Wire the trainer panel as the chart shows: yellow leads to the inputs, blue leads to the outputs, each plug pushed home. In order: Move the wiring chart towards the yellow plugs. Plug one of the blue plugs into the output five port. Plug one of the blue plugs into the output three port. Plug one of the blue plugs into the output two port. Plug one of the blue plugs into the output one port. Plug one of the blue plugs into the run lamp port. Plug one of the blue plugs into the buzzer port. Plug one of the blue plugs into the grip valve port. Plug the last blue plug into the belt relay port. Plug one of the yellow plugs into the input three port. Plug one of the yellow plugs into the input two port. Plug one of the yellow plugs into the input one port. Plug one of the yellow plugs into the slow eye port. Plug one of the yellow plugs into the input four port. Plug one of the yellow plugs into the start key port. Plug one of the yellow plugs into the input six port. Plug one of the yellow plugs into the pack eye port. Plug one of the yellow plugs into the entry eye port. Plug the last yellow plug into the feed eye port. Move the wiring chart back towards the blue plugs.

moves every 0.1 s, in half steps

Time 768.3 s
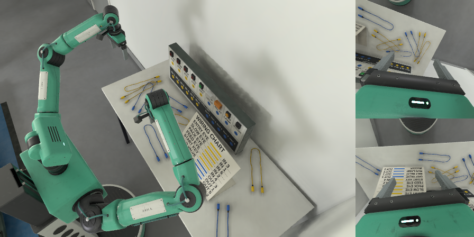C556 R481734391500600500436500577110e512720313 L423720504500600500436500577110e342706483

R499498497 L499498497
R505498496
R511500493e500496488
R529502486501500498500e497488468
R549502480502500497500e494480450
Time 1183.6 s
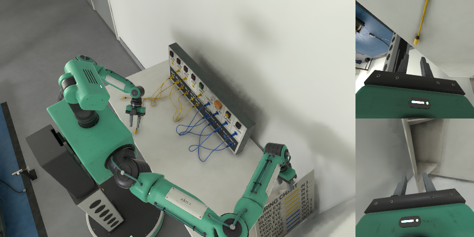C556 R619762336541585468453550573044e541707279 L434818448487577437598500480034e358758520

L500546500500504500495
L500544500
L497538501
L497526501503500499500
L497516501e508500502
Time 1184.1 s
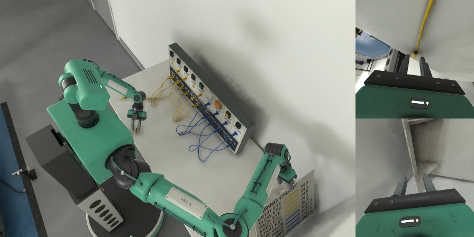C556 R619762336541585468453550573044e541707279 L434828448486576437598500478029e360762518

hold
hold
hold
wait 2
L498502499
L497504501
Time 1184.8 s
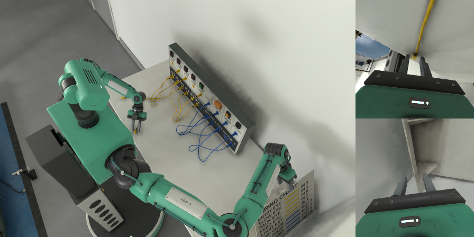C556 R619762336541585468453550573044e541707279 L434830448486577438598500478029e360762519

L497504501
L497504501
hold
L498502499
L498502499
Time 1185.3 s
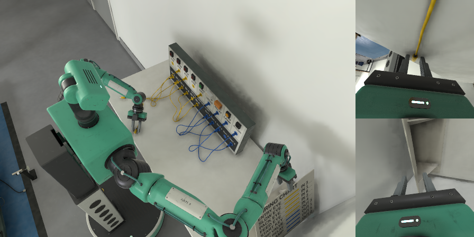C556 R619762336541585468453550573044e541707279 L434831448486577438598500478029e360762518

L497502501
L497502501
L497504501
L497498501
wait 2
L498500499
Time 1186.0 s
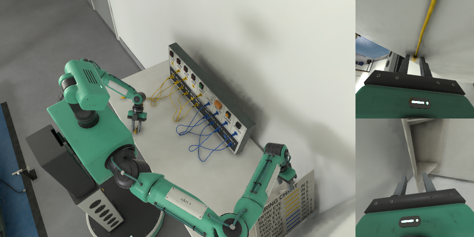C556 R619762336541585468453550573044e541707279 L434831448486577438598500478029e360762518

hold
hold
L497498501500500500495
hold
hold
hold
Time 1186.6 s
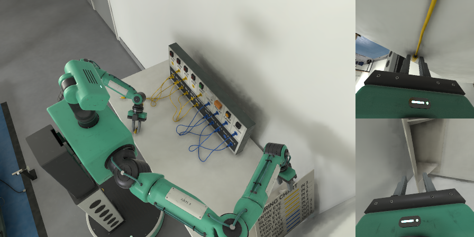C556 R619762336541585468453550573044e541707279 L434831448486577438598500478024e360762518

L498498499500500500477
hold
hold
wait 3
L497494501498500499500
L497486501
